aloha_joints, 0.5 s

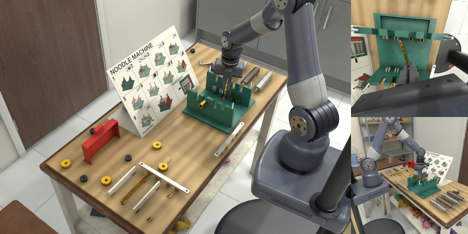R joints 30 36 98 0 46 44, 416 -204 895, 0 0 -100, -96 -27 0, 4. Torso joints 505. Base. Camera 46 876 1791, 35 -63 -69, -87 -50 1
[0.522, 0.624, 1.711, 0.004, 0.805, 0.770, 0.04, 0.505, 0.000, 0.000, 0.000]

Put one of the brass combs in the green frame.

[0.522, 0.728, 1.714, 0.004, 0.703, 1.065, 0.00, 0.505, 0.000, 0.000, 0.000]
